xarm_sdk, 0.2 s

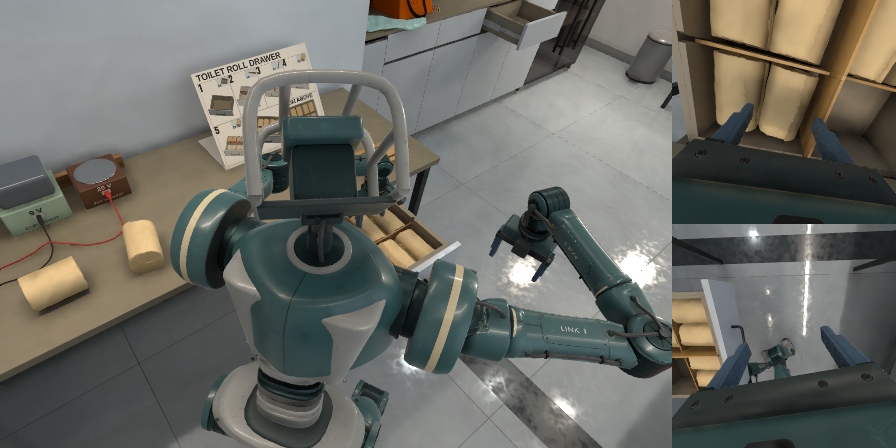R 387 -367 942, 8 -3 -100, -34 -94 0, 98. L 548 22 780, 0 -1 -100, -85 53 -1, 82. Base. Camera -387 -146 1727, 66 20 -72, 35 -93 7
right.set_servo_cartesian([386.7, -366.9, 941.6, 180.0, -4.7, -20.1])
right.set_gripper_position(756)
left.set_servo_cartesian([547.6, 22.0, 779.5, -179.6, -0.2, -121.9])
left.set_gripper_position(632)
base.move(0.0, 0.0, 0.0)

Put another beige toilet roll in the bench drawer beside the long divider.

right.set_servo_cartesian([386.2, -366.6, 942.1, 180.0, -4.8, -20.1])
left.set_servo_cartesian([538.4, 42.7, 813.5, -180.2, 0.2, -122.4])
left.set_gripper_position(675)
base.move(0.1, -0.2, -0.1)
